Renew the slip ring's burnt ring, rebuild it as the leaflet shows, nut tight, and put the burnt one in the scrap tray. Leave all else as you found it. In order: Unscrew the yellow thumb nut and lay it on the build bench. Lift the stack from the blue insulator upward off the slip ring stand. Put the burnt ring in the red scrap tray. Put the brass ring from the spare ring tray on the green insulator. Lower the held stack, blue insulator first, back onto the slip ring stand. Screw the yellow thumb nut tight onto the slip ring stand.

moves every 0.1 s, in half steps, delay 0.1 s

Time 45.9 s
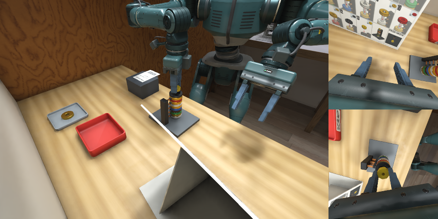C538 R509578375500600501528499596029e473528441 L554574334458582460431499572063e651530368

R500498500500388500500
R500500500500404500500
R500500500500424500500
R500498500500454500500
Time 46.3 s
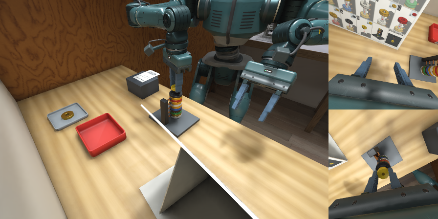C538 R509577375500600500452500588029e473528441 L554574334458582460431499572063e651530368

R500494500
R500494500
hold
hold
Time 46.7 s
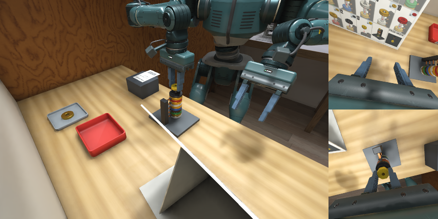C538 R509576375499600500436500577029e473528441 L554574334458582460431499572063e651530368

R498488499 L491500509
R492476501 L478498521
R466472510 L455496539
R436476520500498500500 L435494552
